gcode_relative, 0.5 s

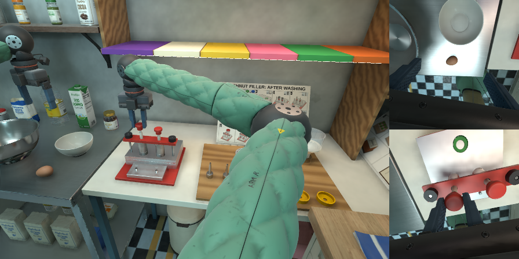R 781 127 190, 0 -1 -100, 19 -98 0, 30. L 674 459 270, 0 0 -100, 0 -100 0, 110. Base. Camera 202 -290 551, 83 28 -49, 32 -95 1

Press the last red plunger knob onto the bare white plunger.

T1 G91 G1 X-0.3 Y0.0 Z-4.5 A0.0 B0.0 C0.0 S22.3
